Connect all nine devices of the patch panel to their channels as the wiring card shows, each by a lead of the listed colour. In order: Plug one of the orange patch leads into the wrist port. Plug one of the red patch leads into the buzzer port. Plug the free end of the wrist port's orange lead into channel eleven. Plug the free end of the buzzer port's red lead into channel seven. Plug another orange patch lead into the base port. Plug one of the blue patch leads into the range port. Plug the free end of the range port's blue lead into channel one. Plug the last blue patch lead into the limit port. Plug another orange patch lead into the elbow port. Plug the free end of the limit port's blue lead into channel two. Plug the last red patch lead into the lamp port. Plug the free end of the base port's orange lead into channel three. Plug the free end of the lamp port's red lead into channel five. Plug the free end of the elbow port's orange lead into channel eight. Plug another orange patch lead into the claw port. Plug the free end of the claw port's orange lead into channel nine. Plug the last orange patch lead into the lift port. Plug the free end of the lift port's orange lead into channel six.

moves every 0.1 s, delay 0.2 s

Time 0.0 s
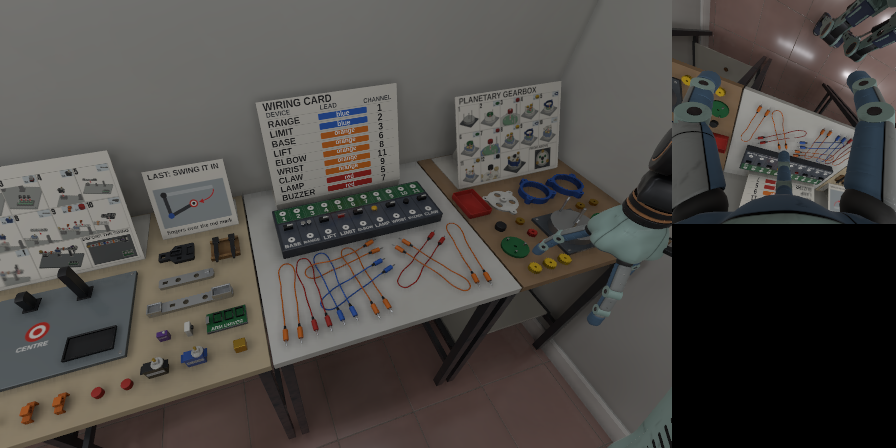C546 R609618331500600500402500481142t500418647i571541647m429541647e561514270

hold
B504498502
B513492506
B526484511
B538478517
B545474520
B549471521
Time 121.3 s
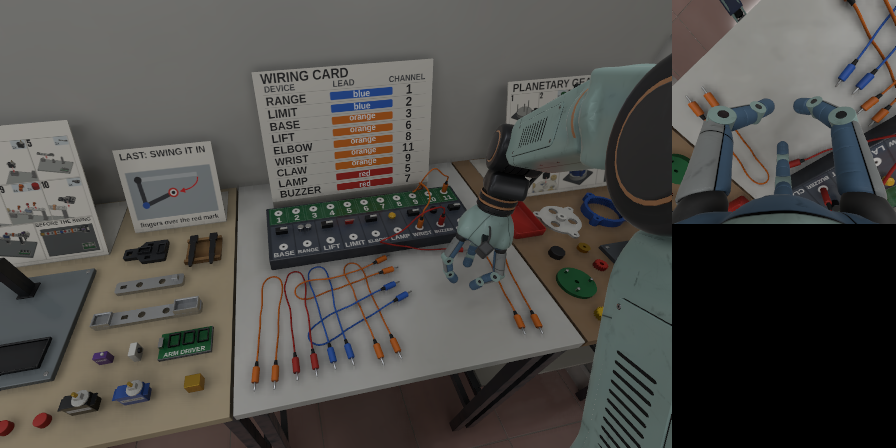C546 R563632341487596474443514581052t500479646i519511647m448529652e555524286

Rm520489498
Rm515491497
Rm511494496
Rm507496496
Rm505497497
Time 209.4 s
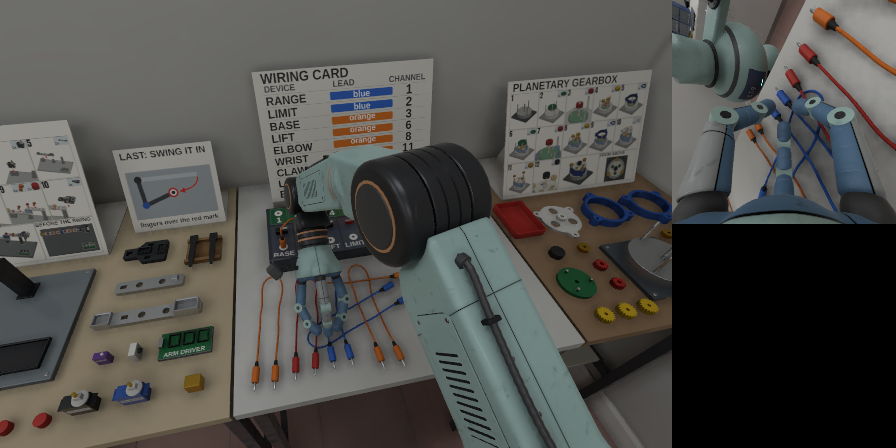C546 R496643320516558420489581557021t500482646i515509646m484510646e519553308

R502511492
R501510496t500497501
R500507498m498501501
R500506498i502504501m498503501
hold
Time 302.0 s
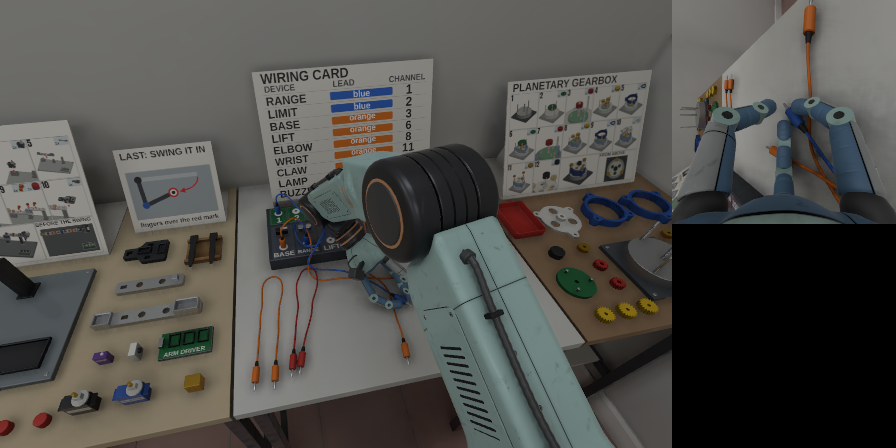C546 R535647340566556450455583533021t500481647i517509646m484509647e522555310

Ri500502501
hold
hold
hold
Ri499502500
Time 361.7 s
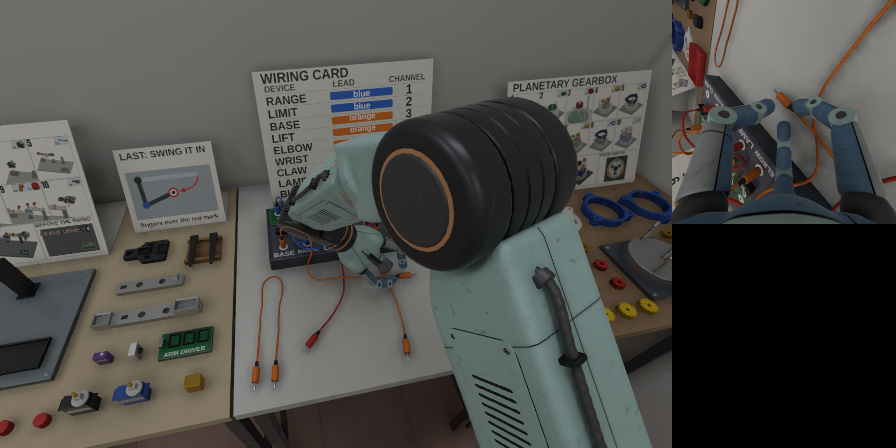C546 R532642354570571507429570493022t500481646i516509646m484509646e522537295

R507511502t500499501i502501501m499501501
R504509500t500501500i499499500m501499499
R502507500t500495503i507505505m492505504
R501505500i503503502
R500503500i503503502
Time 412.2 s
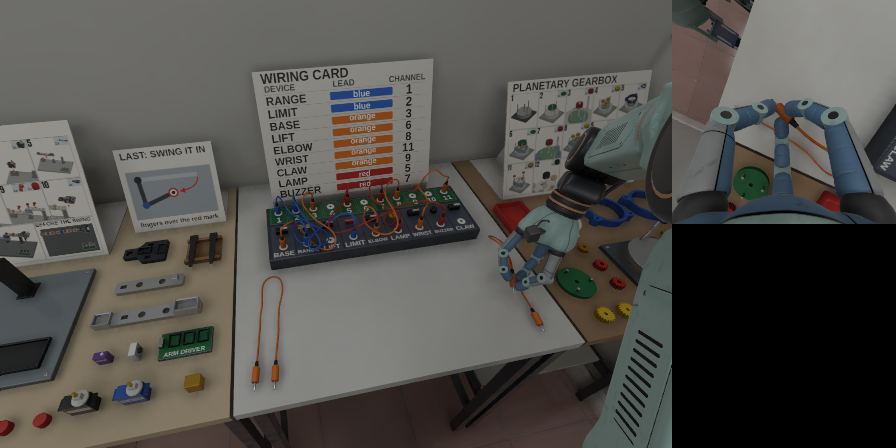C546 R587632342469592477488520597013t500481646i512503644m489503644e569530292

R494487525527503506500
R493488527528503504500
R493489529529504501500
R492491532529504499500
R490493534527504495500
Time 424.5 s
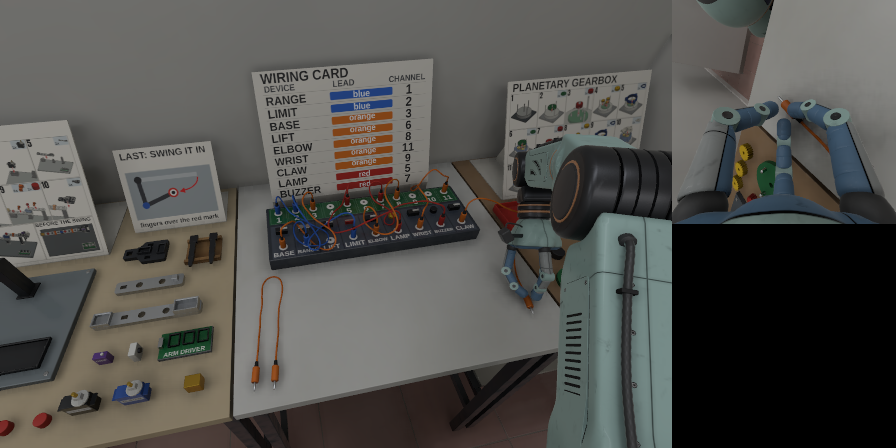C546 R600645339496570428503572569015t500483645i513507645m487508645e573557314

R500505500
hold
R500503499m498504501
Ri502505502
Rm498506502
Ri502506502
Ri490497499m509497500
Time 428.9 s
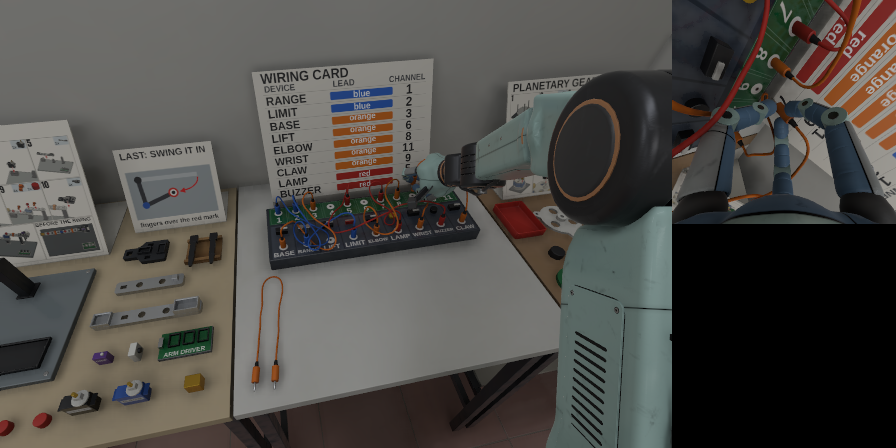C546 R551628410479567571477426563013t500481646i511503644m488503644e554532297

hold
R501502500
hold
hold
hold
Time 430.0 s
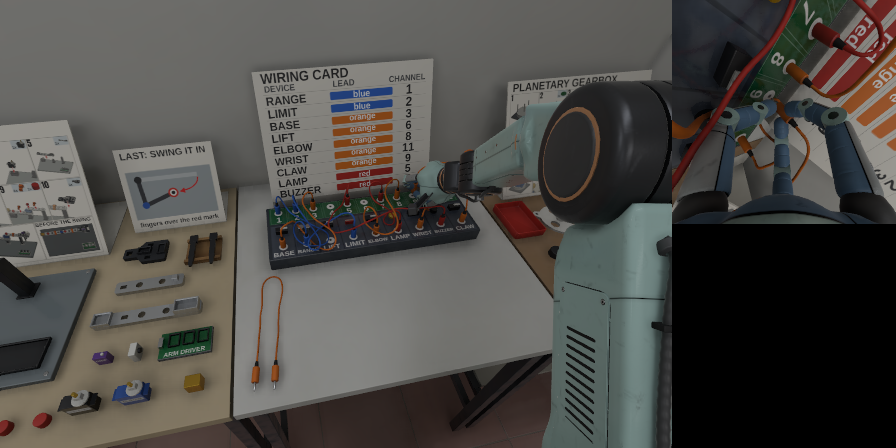C546 R553634411480569569477428565013t500481646i511503644m488503644e554535300

R500504500
R500504500
R500503500
hold
hold
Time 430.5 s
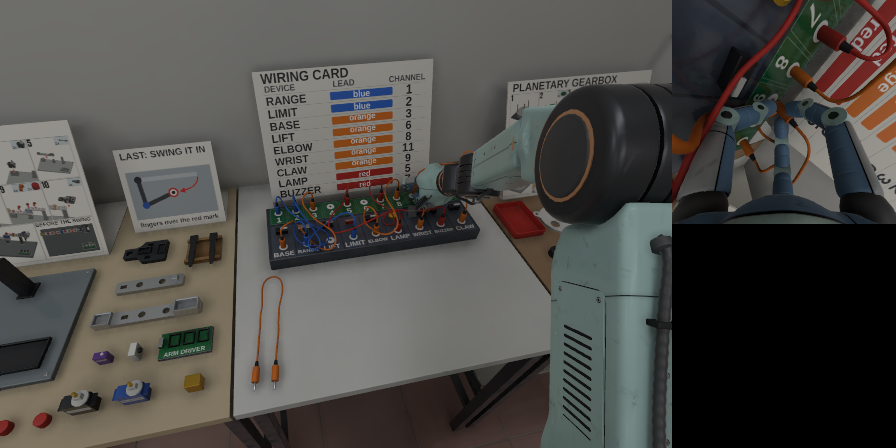C546 R553635411480569570477428565013t500481646i511503644m488503644e554536301

hold
R500503501495499499500
R500504501490499497500
R501505500
R500507500497501499500
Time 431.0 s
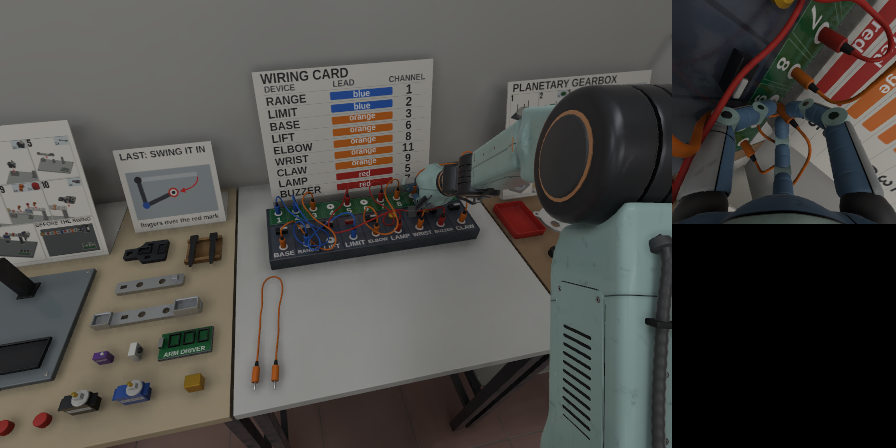C546 R552636411480571568477430567013t500481646i511504644m488504644e554536301

R500506500
hold
hold
R500503500t500497501i508506503m493506503
R500501501t500496501i509507503m491507503
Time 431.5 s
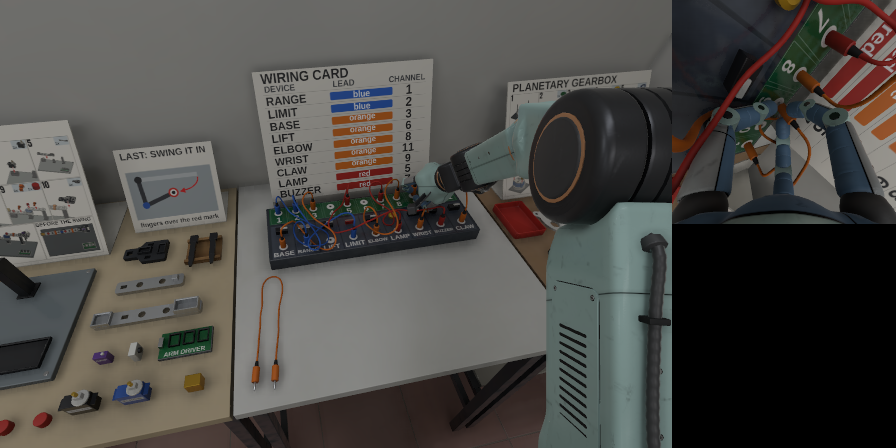C546 R553637411482575563476434571013t500482646i511505644m488505644e554537302

R499495503t500495501i510507503m491507503
R499490504i505503501
R500491503i499500500m499500500
R500495501t500501500m501499500
R500498500t500502499i498499499m502498499
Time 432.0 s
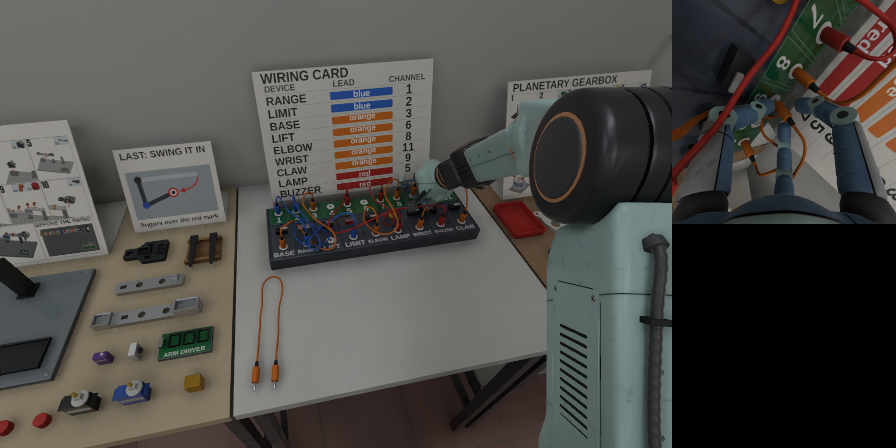C546 R553635411482576563475435572030t500478647i520512647m480512647e554536301

Rt500506498i495497497m506496497
Rt500507497i492495496m509494496
Ri494496497m507496497
Rt500502499i497498499m503498499
Rt500500501i500500501m499500501
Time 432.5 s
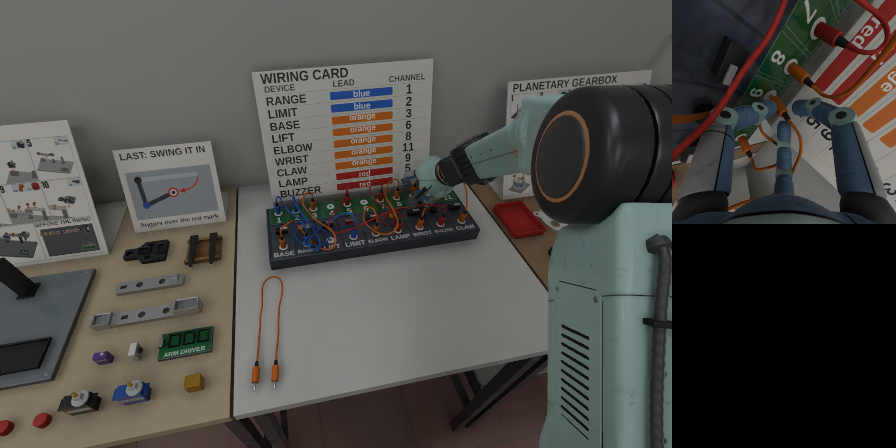C546 R553634412482576563475435572019t500483645i515509645m485509645e554536301

Rt500499501i502501501m498501501
Ri503501502m497502502
Rt500499501
Ri502501501
Rt500499501i501501501
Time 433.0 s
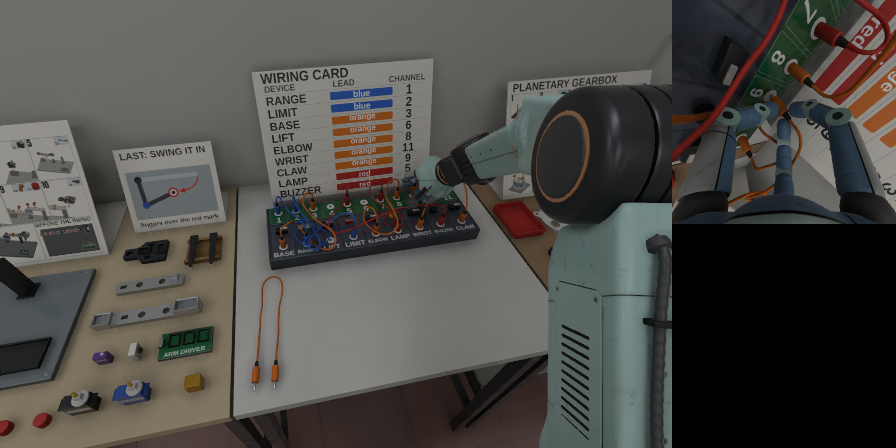C546 R553634412482576563475435572015t500484645i513508644m487507644e554536301

hold
hold
hold
Ri493496501m508495501
Ri484490490m516490490
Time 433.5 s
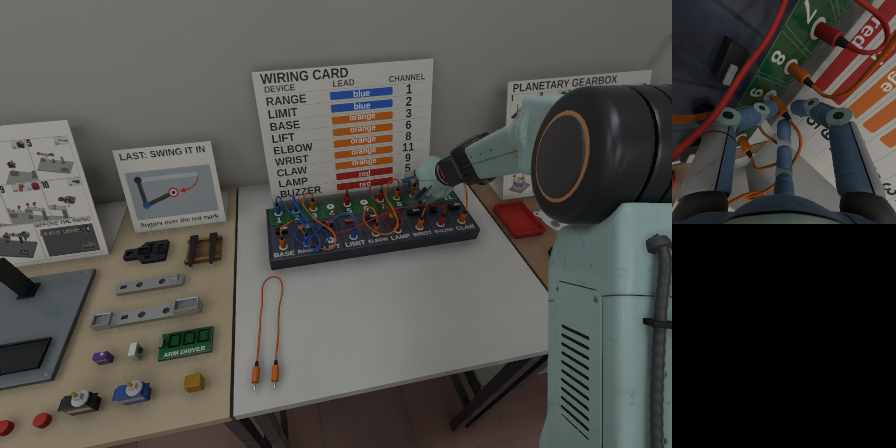C546 R553634412482576563475435572018t500483646i515509646m486508646e554536301

Ri483490490m516490490
Ri484491489m516491489
Rt500501500i483493488m517493488
Rt500503500m517494488
Rt500504500
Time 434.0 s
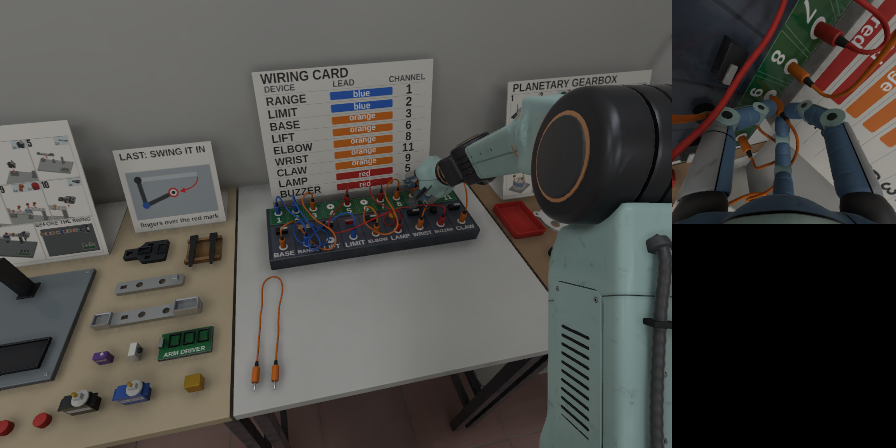C546 R553634412482576563475435572008t500482647i509504644m492502643e554536301

Rt500506500i483494489
Rt500507499
hold
hold
hold
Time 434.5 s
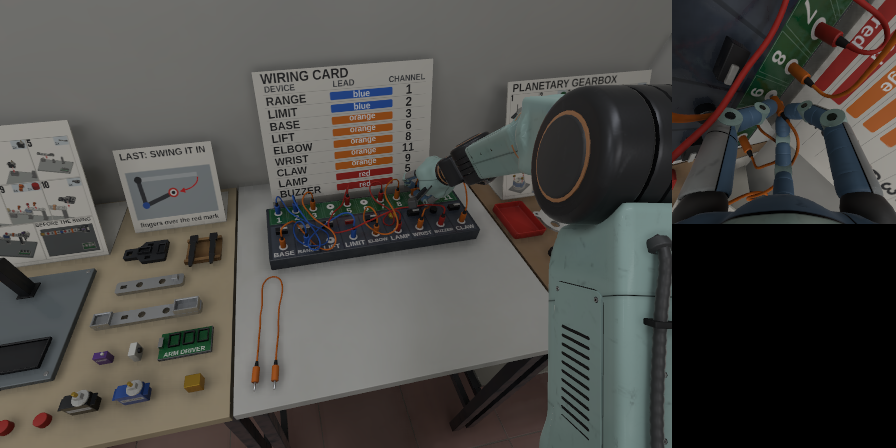C546 R553634412482576562475435572008t500483648i509504644m493503643e554536301

R499503503
R498505504
R498509504t500500498
R498512505
R498513505t500498497
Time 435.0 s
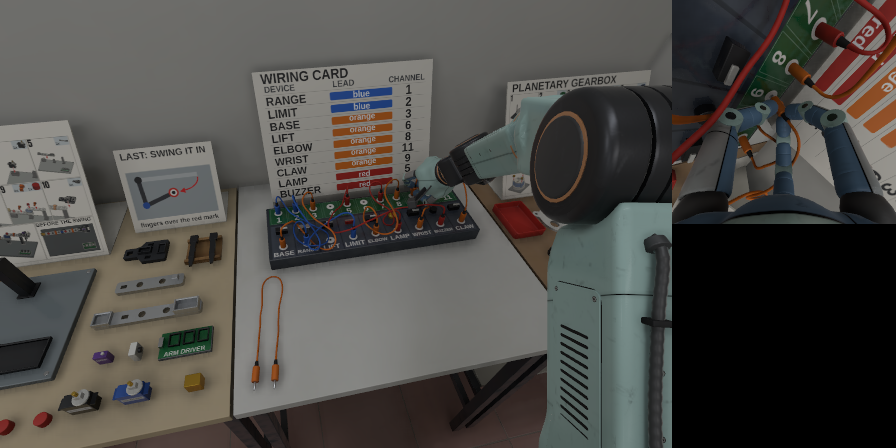C546 R552634412482576563475435572008t500483647i509505644m492504643e554536302

R499512504
R499509502t500501500
R499508501t500503501
R500504501
R500501500
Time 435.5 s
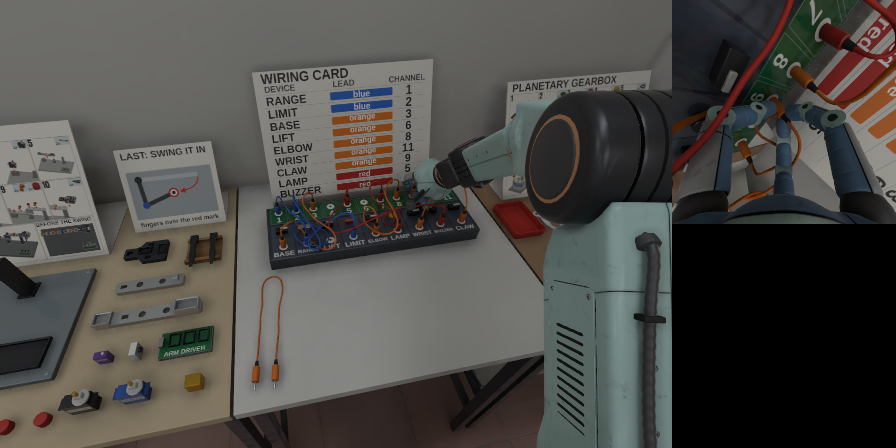C546 R552636413482575563475434571008t500482644i508506643m493504642e554538303

R500501501t500502502
R500501501t500503502
Rt500505502
Rt500506501
Rt500506500
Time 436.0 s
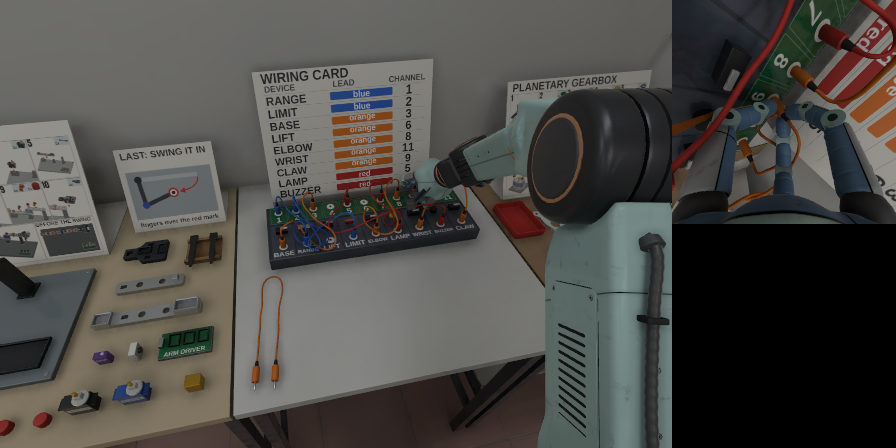C546 R552635412482576562475435572008t500482647i508505644m492503643e554537302

Rt500506497
Rt500497498i504502501m496503502
Rt500495497i512506503m486508504
Rt500494498i514506503m484509505
Rt500495499m486508504
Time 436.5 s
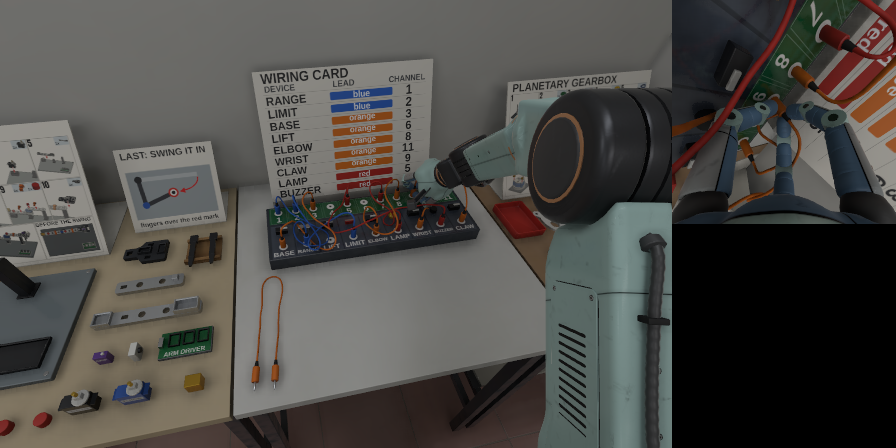C546 R552635412482576562475435572011t500482647i510507644m491505644e554537302

R500499500i503501501m494503502
R501494498i498499499m501499499
R501488496t500506498i489494495m513493494
R502481492t500514495i481489490m522487489
R503475489t500519491i476486485m526485484
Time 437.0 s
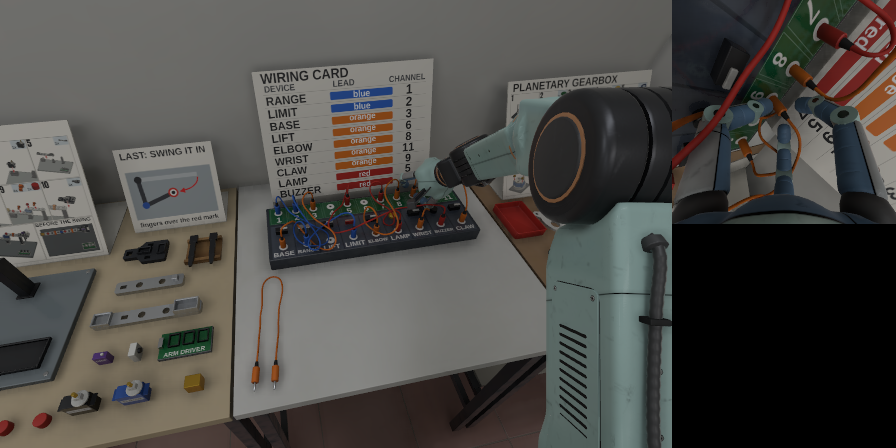C546 R553634412482576563475435572031t500477645i520511646m479512647e554537302

R503471485499500501500t500514494i483491490m517490490
R500469482498500502500t500490505i512508507m487508507
R493473478495500504500t500489506
R485481474492500506500
R476492469488500509500
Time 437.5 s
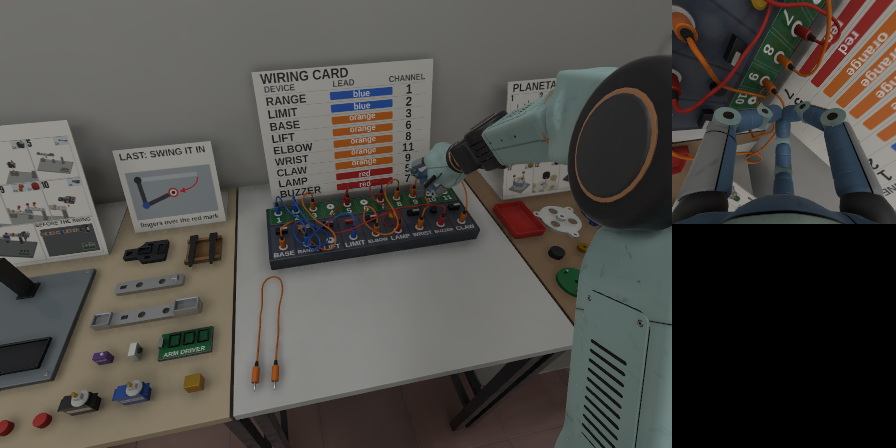C546 R553619404480576561477435573006t500486643i509504642m491504642e553528292

R469500465484501511500
R466504463482501511500
R465505462481500510500
R466506463481500508500
R466507463480500507500
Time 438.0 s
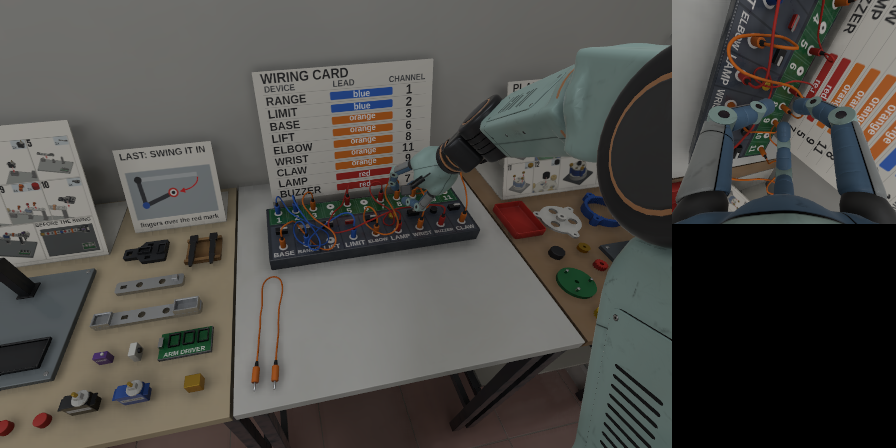C546 R537617386466585541489453587026t500479646i518510646m482510646e551522283

R466507464479500506500
R466507465478500504500
R465508464478499502500
R465509463478499500500
R466509464478498498500
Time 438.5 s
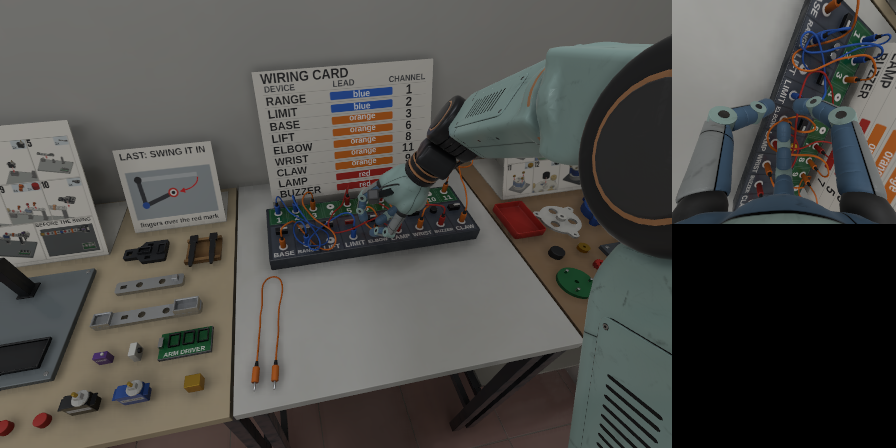C546 R518621365457590508493487599026t500479646i518510646m482510646e547521282

R465510465477498497500
R464511465478497495500
R464511464479496492500
R465511464480495490500
R465513464480495489500
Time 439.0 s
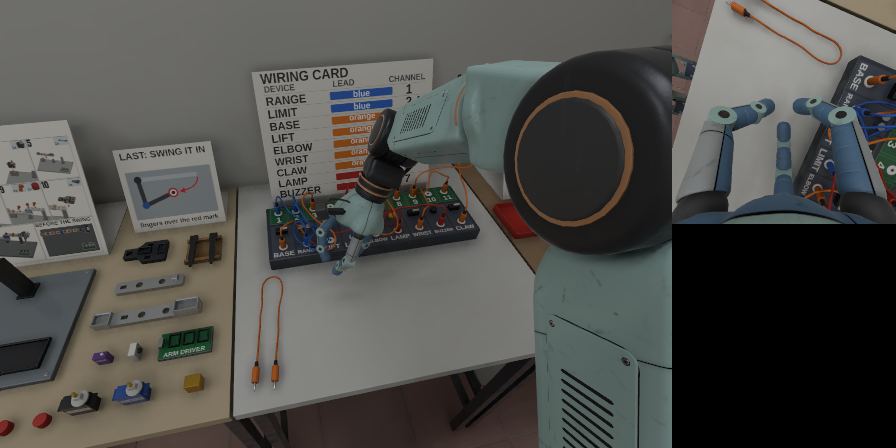C546 R499626344464588471491528596026t500479646i518510646m482510646e540526288

R465513465482494487500
R465514465484493485500
R468516466486493485500
R473518470489494486500
R482518479493496491500
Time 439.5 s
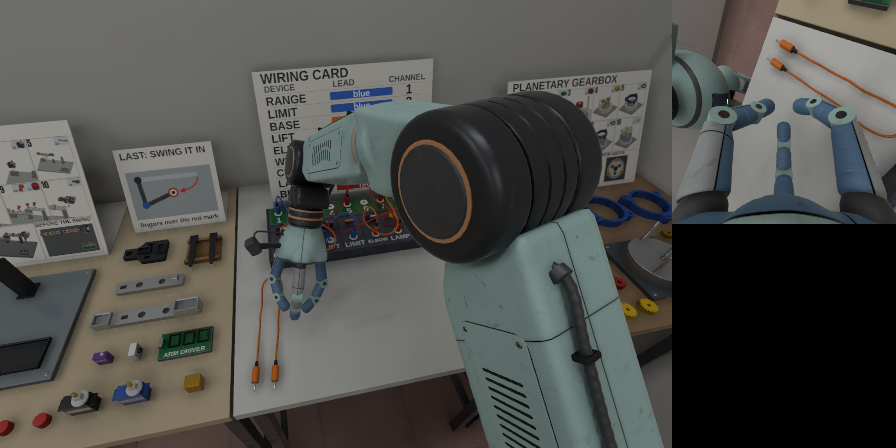C546 R480633323490579439493560580026t500479646i518510646m482510646e525536296

R490517486496498495500
R496510494
hold
R500500500500500500500
hold
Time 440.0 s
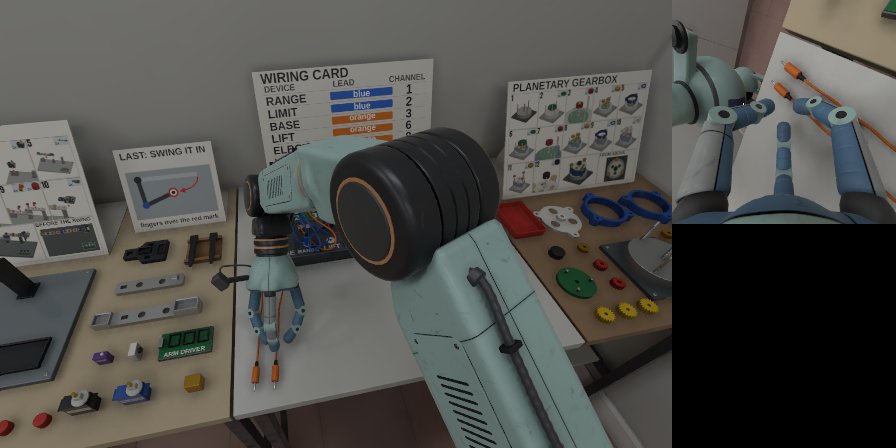C546 R473640315503573432497568573026t500479646i518510646m482510646e514545299

hold
R500504491498499500500i499500500m501500500
R500507483497498500500t500504499i495497498m506497498
R500509480497498500500t500501500i499500500m501500500
R500509481497499500500t500505498i493496497m507496497
R500510486t500499500i501501500m499500500
R500511492t500504499i495497498m505497498
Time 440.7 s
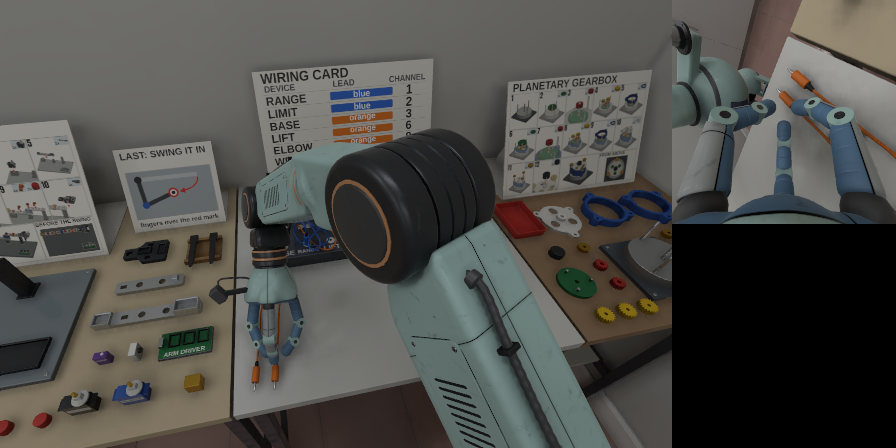C546 R473643309505571430495571571020t500481646i515509646m485509646e513545298

R500510496t500498501i503502502m497502502
R500507499t500499501
R500504500
R500503500i503503502
Ri504504502m497503502
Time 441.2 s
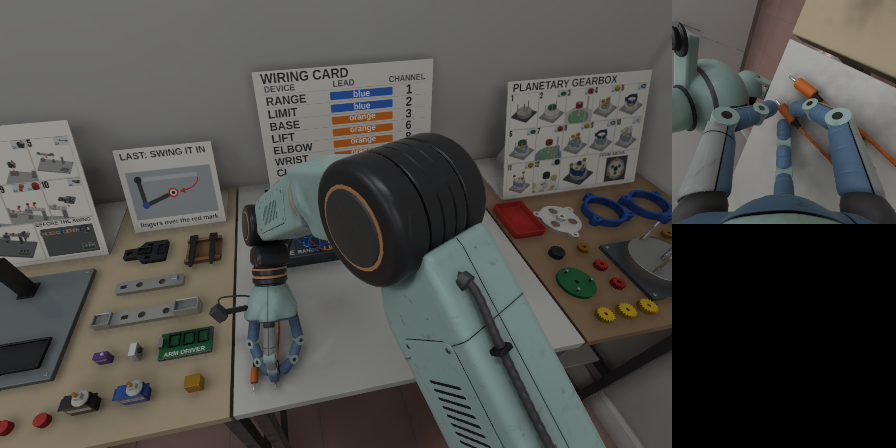C546 R473647304505570428495572569017t500482646i514507645m486507645e512546298

Rm496504502
Rm496505502
Ri505506503m495506503
Ri490496499m510496499
Ri484492491m516492491
hold
Ri487496491m513496491
Ri488501494m512501494
